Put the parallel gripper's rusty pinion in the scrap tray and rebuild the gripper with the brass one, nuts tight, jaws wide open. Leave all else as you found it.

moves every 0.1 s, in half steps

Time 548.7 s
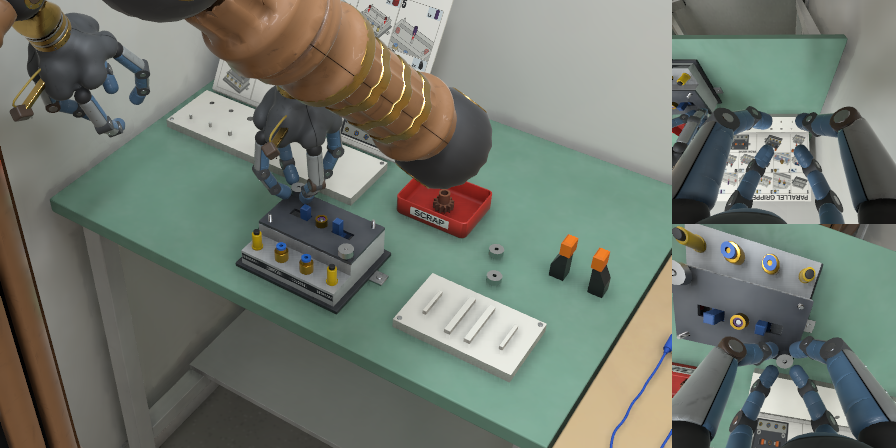C541 R487755564500600500448500586029t500476679i524499679m500525679r475500679e528664470 L417720570526588538406533488050t500535679i535500679m500465679r466500679e345678455

R498498498500400500500e529458529
R498498498500400502500e527458529
R500496498500402502500e525458528
R500498498500402500500e521458530
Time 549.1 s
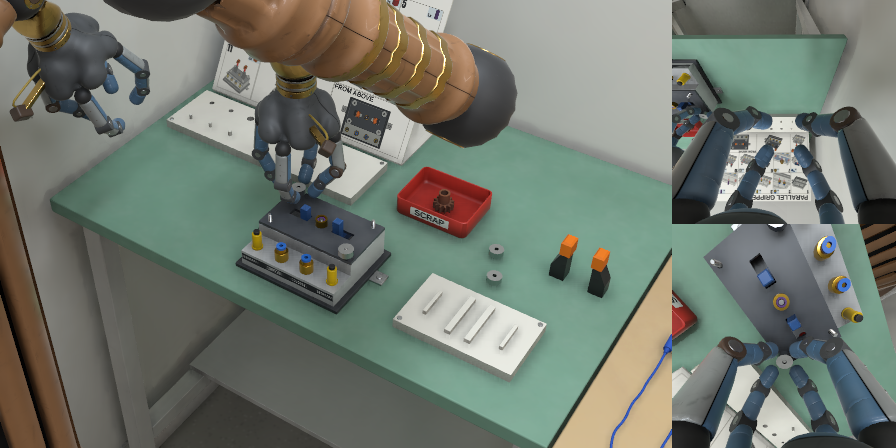C541 R487755564500600500403500526029t500476679i524499679m500525679r475500679e534654476 L417720570526588538406533488050t500535679i535500679m500465679r466500679e345678455

R500498498500400500500
R500498498500400500500
R500498498500400500500
R500498498498400500500e511458531
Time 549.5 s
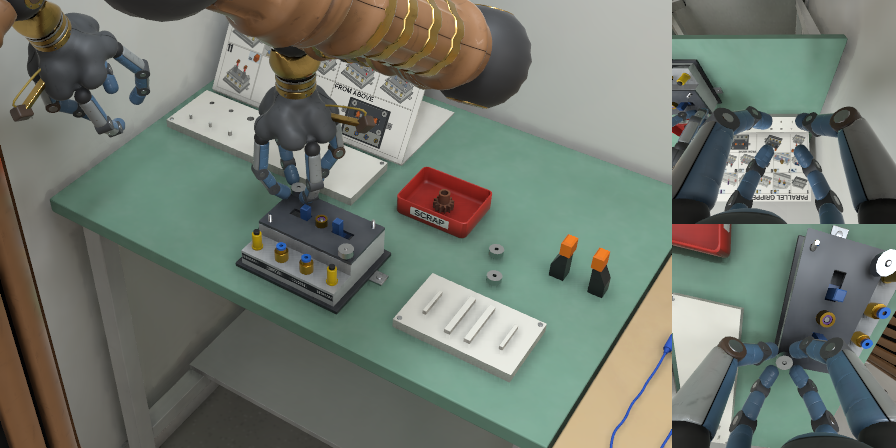C541 R487755564500600500408500460029t500476679i524499679m500525679r475500679e538646482 L417720570526588538406533488050t500535679i535500679m500465679r466500679e345678455

R500496498498400502500e509456531
R498496498500400502500e508460527
R500498498500408500500e506466523
R500498498500428500500e502476518
